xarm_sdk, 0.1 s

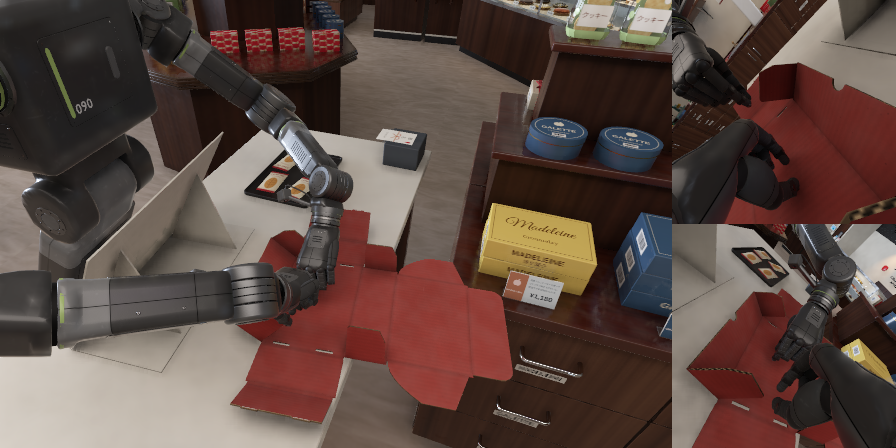R 454 -127 887, 4 9 -100, 2 100 9, 1, tips 14 36 124, 16 59 126, 6 45 63, -10 42 56, -22 41 51. L 453 1 820, 9 -11 -99, 2 99 -11, 10, tips 16 -29 124, 15 -64 125, 6 -44 74, -10 -41 66, -21 -39 60. Base. Camera 667 -560 1470, -22 75 -62, 96 29 1
right.set_servo_cartesian([454.4, -126.8, 886.8, 174.8, 2.0, 178.6])
right.set_gripper_position(7)
right.move_thumb(14.4, 35.8, 124.0)
right.move_index(16.3, 58.5, 125.6)
right.move_middle(6.4, 44.8, 63.3)
right.move_ring(-9.7, 42.0, 56.4)
right.move_little(-22.1, 41.4, 51.1)
left.set_servo_cartesian([453.4, 0.8, 820.2, -173.9, 5.5, 179.3])
left.set_gripper_position(87)
left.move_thumb(16.1, -28.9, 124.5)
left.move_index(15.4, -63.8, 125.3)
left.move_middle(6.1, -43.6, 74.4)
left.move_ring(-9.9, -40.5, 65.7)
left.move_little(-21.1, -39.1, 59.8)
base.move(0.0, 0.0, 0.0)

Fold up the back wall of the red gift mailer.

right.set_servo_cartesian([474.6, -125.7, 910.2, 174.5, 4.5, 179.1])
right.set_gripper_position(200)
right.move_thumb(15.4, 19.8, 125.0)
right.move_index(15.3, 74.5, 125.6)
right.move_middle(6.4, 44.8, 68.3)
right.move_ring(-9.7, 41.9, 61.5)
right.move_little(-22.1, 40.4, 55.1)
left.set_servo_cartesian([448.1, 3.8, 805.6, -174.0, 4.9, 179.3])
left.set_gripper_position(177)
left.move_thumb(20.8, -18.8, 126.4)
left.move_index(15.2, -64.2, 125.3)
left.move_middle(6.0, -43.5, 74.1)
left.move_little(-20.8, -39.1, 59.9)
base.move(0.1, -0.1, 0.0)
